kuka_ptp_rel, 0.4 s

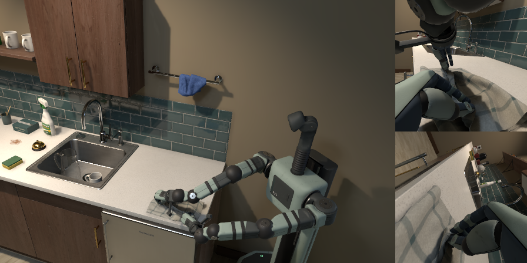R joints 107 -18 -28 52 32 -46 32, 660 -330 939, -17 -39 -90, 61 -76 22, 0, tips 13 32 105, 18 43 106, 4 43 105, -11 43 103. L joints 80 -8 95 27 36 -51 -67, 548 -186 937, -60 -65 -47, -66 73 -18, 0, tips 14 -33 106, 14 -46 106, 5 -37 56, -8 -35 49. Torso joints 684. Camera 1137 791 2086, -45 -74 -50, -87 48 7

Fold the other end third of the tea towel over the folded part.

R: PTP_REL {A1 -0.51, A2 0.51, A3 -0.55, A4 -1.16, A5 -0.23, A6 -0.45, A7 -0.28}
R: GRIP(35.3)
R: SET_thumb({thumb_x -0.4, thumb_y -11.9, thumb_z 0.2})
R: SET_index({index_x -0.4, index_y 11.8, index_z -0.6})
R: SET_middle({middle_x 0.2, middle_y 10.4, middle_z -0.8})
R: SET_ring({ring_x 0.9, ring_y 10.8, ring_z -0.9})
L: PTP_REL {A1 -0.68, A2 1.93, A3 2.03, A4 3.35, A5 1.63, A6 2.32, A7 -1.33}
L: GRIP(21.9)
L: SET_thumb({thumb_x -0.3, thumb_y 10.6, thumb_z -1.4})
L: SET_index({index_x -1.6, index_y -9.8, index_z -1.1})
L: SET_middle({middle_x 0.0, middle_y 0.4, middle_z 3.4})
L: SET_ring({ring_x 0.1, ring_y 0.7, ring_z 3.1})
